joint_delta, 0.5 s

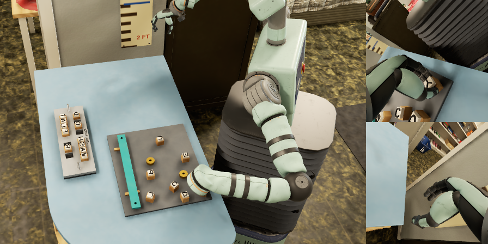R joints 92 69 -70 117 89 -90 100, 542 -171 163, 0 1 -100, 100 0 0, 47, tips 12 10 104, 17 70 105, 4 69 105. L joints -43 50 49 120 147 -116 -51, 162 458 35, -1 1 -100, -17 99 1, 21, tips 13 -23 104, 17 -57 105, 3 -57 105. Torso joints 184. Base. Camera 41 1379 1308, 16 -67 -72, -95 -31 8

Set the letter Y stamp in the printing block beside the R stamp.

R500499500499500500500499t500500500i500499500m500500500 L458559584518567535555485t502482494i500512496m500508497 B500500500
